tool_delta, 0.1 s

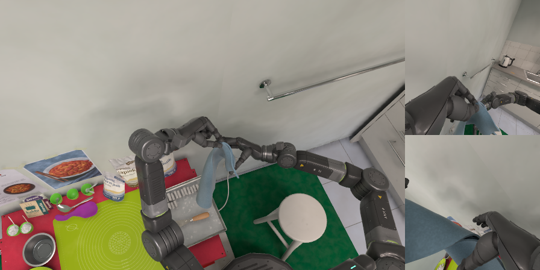R 99 1033 407, -86 17 -48, -49 0 87, 96, tips 15 -12 123, 21 106 124, 4 106 125, -13 107 122, -28 104 102. L 67 809 368, 75 64 -18, -32 11 -94, 0, tips 16 -39 125, 17 -51 126, 6 -45 63, -10 -43 56, -22 -42 51. Camera 1410, 2 90 43, 100 -2 0

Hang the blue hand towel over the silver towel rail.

R500499527500500500500t500500500 L500500500t505459476i509542472m500501501r500500500l500500500
